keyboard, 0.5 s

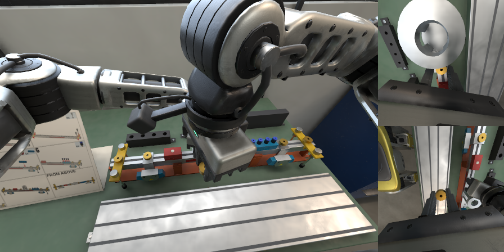R 30 244 132, 0 100 1, -37 -1 93, 23. L 29 393 275, 0 100 0, -23 0 -97, 31. Base. Head -7 46. Camera 506, 0 72 70, 100 0 0

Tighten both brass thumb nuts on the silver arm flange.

R> x22 L> s1 e12 x31
